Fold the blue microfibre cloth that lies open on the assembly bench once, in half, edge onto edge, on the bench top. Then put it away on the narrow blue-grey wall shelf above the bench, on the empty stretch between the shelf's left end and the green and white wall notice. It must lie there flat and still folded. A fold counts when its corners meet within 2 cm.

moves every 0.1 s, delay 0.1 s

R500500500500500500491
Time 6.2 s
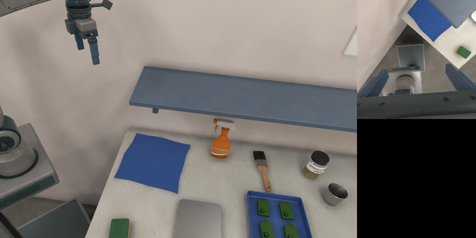C542 R431606439500600500561500421110e354578411

R505509491502498499500
R512522478505494497488
R518532467507492495500
R519534465508491495491
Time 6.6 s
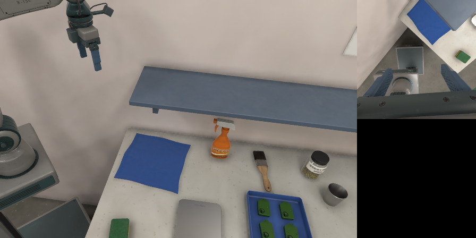C542 R435612433502600504565502424093e352578409

R519534466508491495500
R520534467508491495492
R521534468507492495500
R523534472507492495492
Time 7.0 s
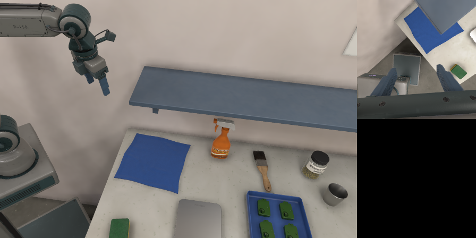C542 R442627419508598517575505434076e350578406

R525534476507492495500
R528534479507492494495
R530535482507492495500
R532535485506493496495
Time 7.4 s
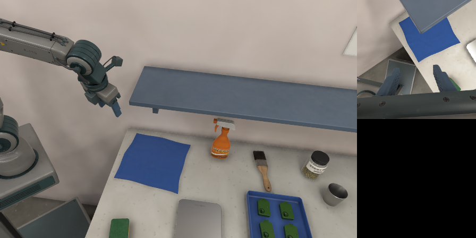C542 R453641409512595528582506444063e358578408

R534535489505493496500
R536535493505493496495
R538535496506494496500
R539535497506494496495
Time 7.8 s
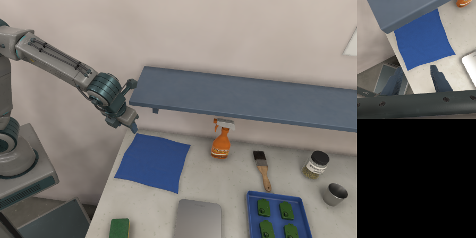C542 R467656405514592537588506453053e376582413

R540535498506494495500
R539534498506493495495
R539535499506493496500
R539535499506493496495
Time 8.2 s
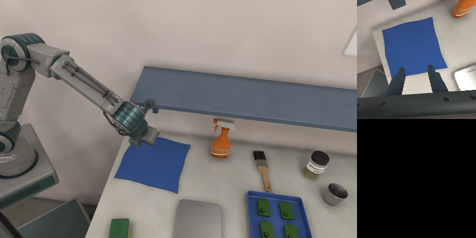C542 R484670403515587546592504462043e397591413

R540535498506494496500
R540534498506494496494
R539534499506494496500
R539534499506494496500e538544486
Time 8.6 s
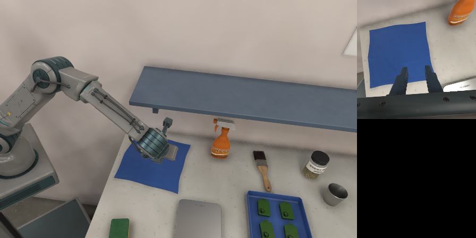C542 R500685402515582555596502471032e415605407

R529526500504495497500
R514513500
hold
R499497501
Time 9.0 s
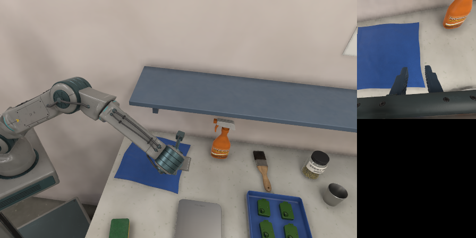C542 R510694401514579560597500477032e426619402

hold
R500502501
R499508500e500508499
R500516500e500517499
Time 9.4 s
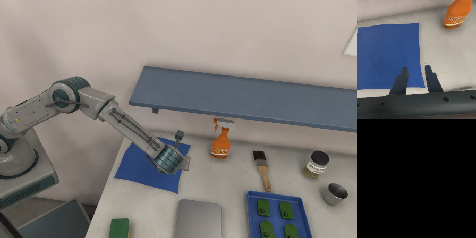C542 R510694402514579560597500477032e426619402

R500524500e500523499
R500527501e501524499
R500526500e501524500
R500523500e501523500
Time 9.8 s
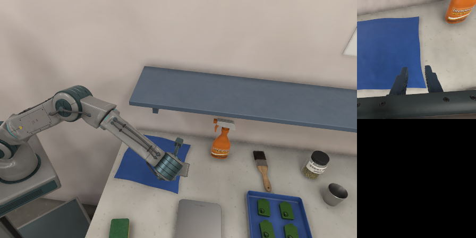C542 R510704402514579560597500477032e426627402

R500521500e500522500
R500521500e500522500
R500521500e500521500
R500520500e500521500
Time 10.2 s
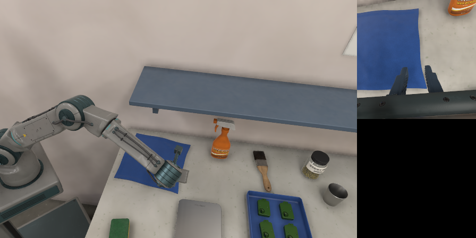C542 R510713402514579559597500477032e426637402

R500514500e498519500
R500507500e499511500
Re499503500
hold
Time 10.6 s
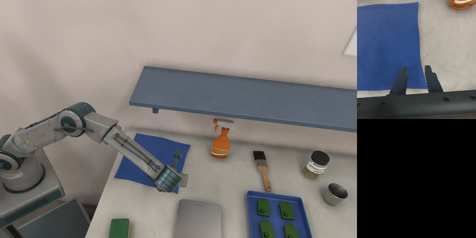C542 R510718402514579559597500477032e426644402

hold
hold
R500501501
R502508509501500500500
R504517519
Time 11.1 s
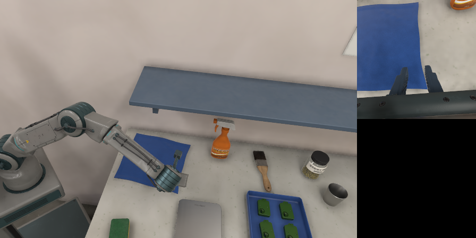C542 R510719402514579560597500477032e426644402

R505523523
R505521520
R503518512
R501514505
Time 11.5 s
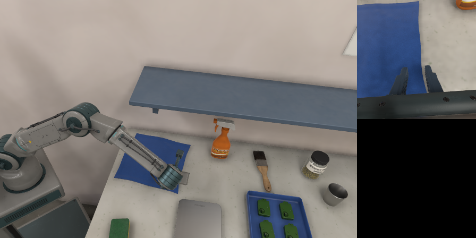C542 R512727410514579560597500477032e428647405

R500510501
R500506500
R500505500
R500504500
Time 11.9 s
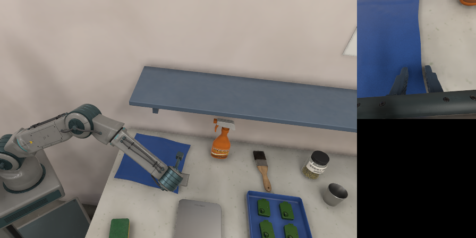C542 R512731411514579560597500477032e429649405

R500504500
R500505500
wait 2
R499504500500500500492
R498504500
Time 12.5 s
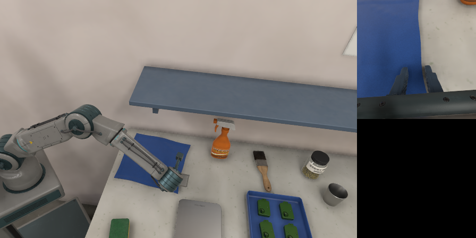C542 R512731411514578561597500477032e430649405

R497504500499500500490
R496504501499500500490
R495504501499500500495
R495504501
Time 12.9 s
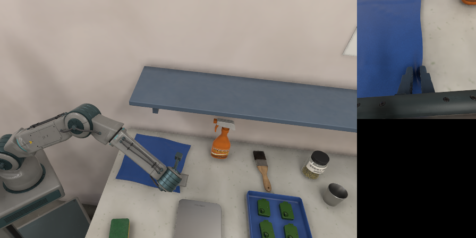C542 R511731411515578561597500477013e429648405

R495504501500500500495
R495504501
R496504501
hold
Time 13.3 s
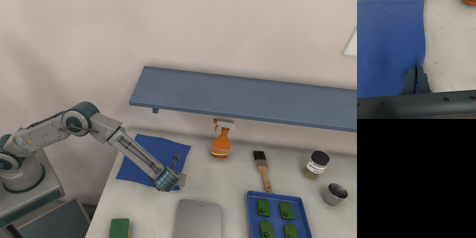C542 R510731412515578561597499476004e428646406

hold
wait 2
R490482503500499501500
R479465505501499501500
R470455508502499500500
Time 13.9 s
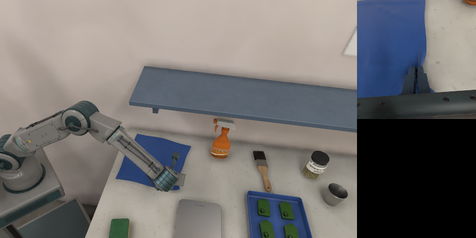C542 R508730412514578561597500477004e426644406

R465459508503500500500
R462464508503500500500
R459470509503499499500
R457483510502499500500
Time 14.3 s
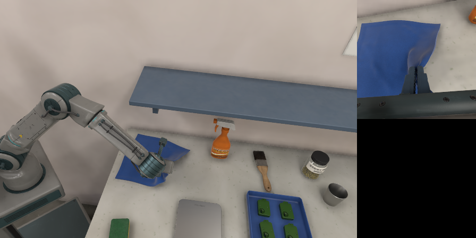C542 R494713415515576564597500476004e413628408

R456498510500499501500
R455512510498500501500e472481508
R454522510496500501500
R457532510495500501500
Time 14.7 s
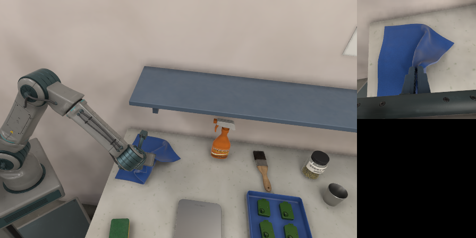C542 R476710420515575564597500477004e399618410

R464535508495499502500
R478524505
hold
R499500500499500500500
